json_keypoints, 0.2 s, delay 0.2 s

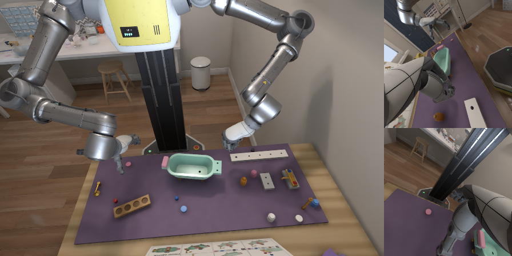R 448 -110 123, 0 0 -100, -98 20 0, 104, tips 7 -22 127, 25 124 128, 6 125 128, -11 125 125. L 440 319 118, 2 -3 -100, -19 98 -3, 1, tips 16 -37 134, 18 -60 135, 7 -48 68, -11 -46 60. Base. Camera 947 163 780, -69 0 -72, 6 100 -5
{"right": {"points": [448.3, -109.7, 242.9, 508.7, -122.8, 122.9, 387.6, -97.6, 122.9], "thumb": [7.5, -21.5, 126.6], "index": [24.9, 124.4, 127.7], "middle": [6.2, 124.7, 128.0], "ring": [-11.1, 125.2, 124.5]}, "left": {"points": [438.5, 322.8, 237.8, 438.3, 329.5, 117.6, 442.3, 309.1, 118.2], "thumb": [16.4, -37.3, 133.6], "index": [18.1, -60.3, 135.5], "middle": [7.2, -48.4, 68.2], "ring": [-10.9, -45.9, 60.4]}, "base": [0.0, 0.0, 0.000]}

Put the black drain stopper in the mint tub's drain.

{"right": {"points": [448.2, -109.7, 242.3, 508.7, -122.7, 122.3, 387.6, -97.5, 122.3], "thumb": [6.9, -22.6, 126.7], "middle": [6.1, 124.7, 128.0], "ring": [-11.1, 125.4, 124.4]}, "left": {"points": [478.1, 236.8, 250.1, 478.3, 242.2, 129.8, 478.2, 221.7, 130.6], "thumb": [17.2, -47.2, 130.3], "index": [19.2, -50.9, 131.3], "middle": [7.2, -48.4, 67.9], "ring": [-10.9, -45.5, 60.7]}, "base": [0.1, 0.0, 0.000]}
